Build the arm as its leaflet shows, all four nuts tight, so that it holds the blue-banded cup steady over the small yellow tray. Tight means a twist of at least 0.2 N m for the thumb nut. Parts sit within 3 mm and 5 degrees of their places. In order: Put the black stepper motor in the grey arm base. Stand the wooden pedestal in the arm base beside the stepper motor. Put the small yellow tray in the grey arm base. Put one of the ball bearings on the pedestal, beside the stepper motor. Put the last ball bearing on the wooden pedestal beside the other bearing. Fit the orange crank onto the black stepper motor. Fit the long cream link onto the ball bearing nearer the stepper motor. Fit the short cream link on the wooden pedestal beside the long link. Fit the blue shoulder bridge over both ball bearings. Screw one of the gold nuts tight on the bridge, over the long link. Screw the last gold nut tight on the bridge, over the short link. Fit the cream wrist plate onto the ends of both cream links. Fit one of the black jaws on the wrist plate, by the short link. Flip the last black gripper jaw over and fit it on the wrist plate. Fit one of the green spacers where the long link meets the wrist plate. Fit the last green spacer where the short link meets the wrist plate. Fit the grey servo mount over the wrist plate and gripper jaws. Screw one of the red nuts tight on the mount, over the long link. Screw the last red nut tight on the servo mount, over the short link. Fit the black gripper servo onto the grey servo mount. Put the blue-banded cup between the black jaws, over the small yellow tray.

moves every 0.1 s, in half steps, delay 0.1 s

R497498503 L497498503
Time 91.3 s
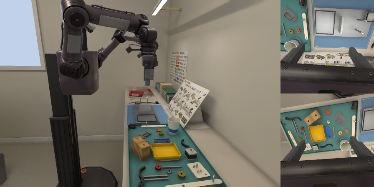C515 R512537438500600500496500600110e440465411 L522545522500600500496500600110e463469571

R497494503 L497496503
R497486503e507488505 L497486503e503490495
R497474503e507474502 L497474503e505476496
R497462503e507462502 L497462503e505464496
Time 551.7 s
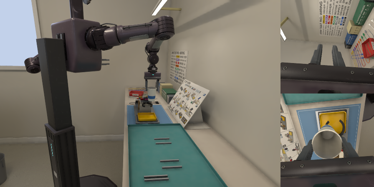C515 R524566518500600500400500491065e530472449 L432523610589500546500600500024e311527529

R472522497
R465528495
R466528496
R476532496
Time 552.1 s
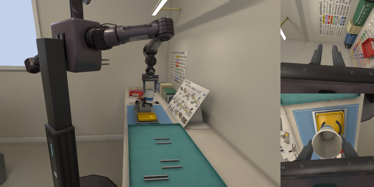C515 R520570518500600500400500491065e531474451 L432523610589500546500600500024e311527529

R489536496
R496540498
R499540498
R500538500e501510517
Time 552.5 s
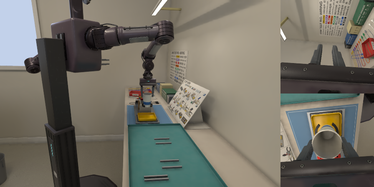C515 R516578518500600499400500491065e531477453 L432523610589500546500600500024e311527529

R499536498
R499528498
R499520498
R499512498
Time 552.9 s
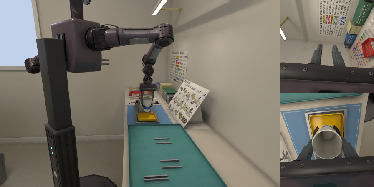C515 R517586518500600499400500491065e532480456 L432523610589500546500600500024e311527529

R499508498
R499504498
R499502498
hold
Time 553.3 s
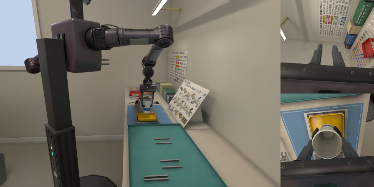C515 R517589518500600500400500491065e532481456 L432523610589500546500600500024e311527529

hold
R499498498500500500503
hold
R499498498500500500510
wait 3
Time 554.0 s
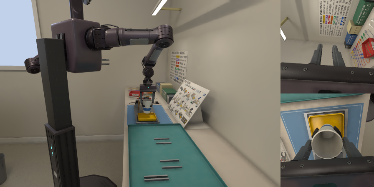C515 R517589518500600500400500491075e532481456 L432523610589500546500600500024e311527529

R499500498502500499512
hold
R497498497
R499486498
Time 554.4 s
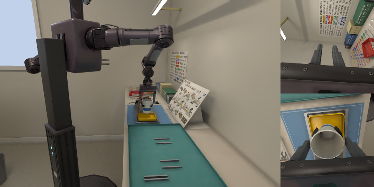C515 R517589518500600500400500491087e532481456 L432523610589500546500600500024e311527529

R499474498
R499466498
R499466498
R499474498
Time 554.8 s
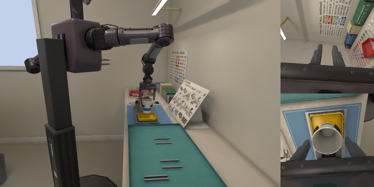C515 R517582518500600500400500491087e531479454 L432523610589500546500600500024e311527529

R497484497
R499492498
hold
hold
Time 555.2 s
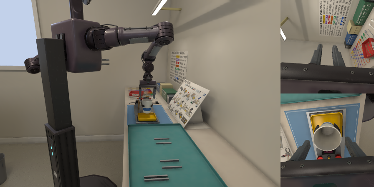C515 R517580518500600500400500491087e531478453 L432523610589500546500600500024e311527529

hold
hold
hold
R497500497
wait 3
R497480497
R490462498500500500514
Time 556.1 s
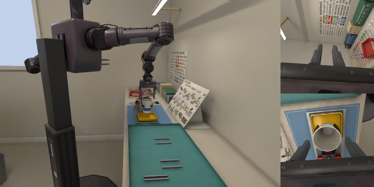C515 R516580517500600500400500491087e531478453 L432523610589500546500600500024e311527529

R468448495e497476500
R445442493
R433446493
R433456493
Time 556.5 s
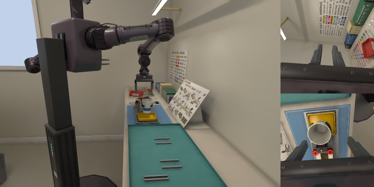C515 R508569517500600500400500491101e531474452 L432523610589500546500600500024e311526529

R452468495e497480518
R473482496e496478514
R489492496
hold
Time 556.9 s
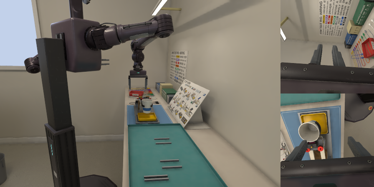C515 R499563516501600500400501491101e530469454 L431523610589500546500600500024e311527529

hold
hold
hold
hold
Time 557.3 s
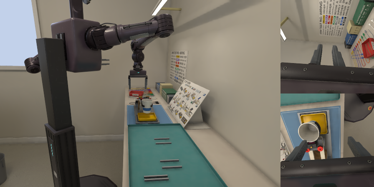C515 R499563516500600500400500491101e530469454 L432523610589500546500600500024e311527529

hold
hold
hold
hold
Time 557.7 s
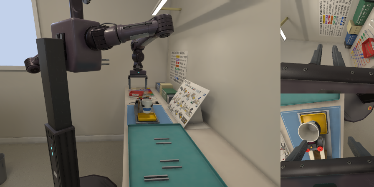C515 R499563516500600500400500491101e530469454 L432523610589500546500600500024e311527529

hold
hold
hold
hold
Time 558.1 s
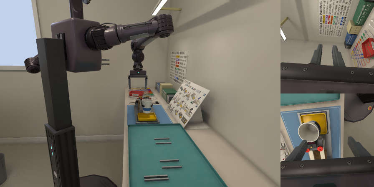C515 R499563516500600500400500491101e530469454 L432523610589500546500600500024e311527529

done
